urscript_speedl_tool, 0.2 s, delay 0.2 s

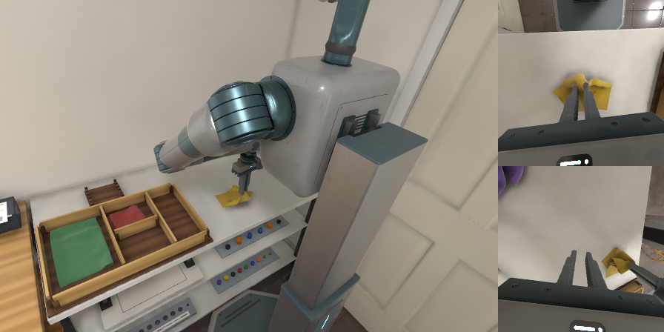R 98 734 1269, -1 93 -37, 21 -36 -91, 22. L 70 794 969, 0 100 0, -73 0 -68, 12. Base. Camera 855, 7 56 83, 99 -12 0

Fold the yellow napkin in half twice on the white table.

speedl(in_tool([0.000, 0.000, 0.000, 0.00, 0.00, 0.00]), a=5) # right
rq_move(211) # right
speedl(in_tool([0.028, 0.000, 0.026, 0.03, 0.00, 0.03]), a=5) # left
rq_move(201) # left
set_base([0.000, 0.000, 0.00])
